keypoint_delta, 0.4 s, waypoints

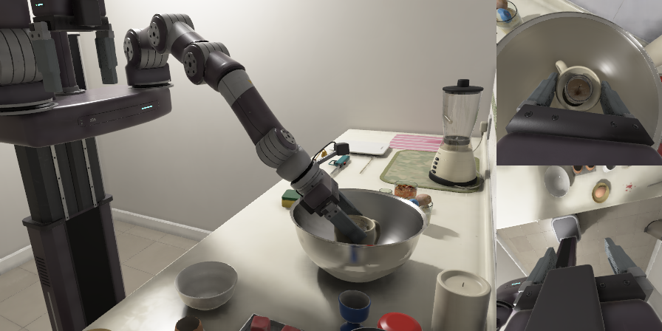R -263 45 618, 0 100 0, -50 0 -87, 94. L 198 360 699, 68 72 -13, -19 0 -98, 79. Camera 457, -1 31 95, 100 5 0

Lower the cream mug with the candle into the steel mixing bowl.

R499500500 L499503500504500520497500482
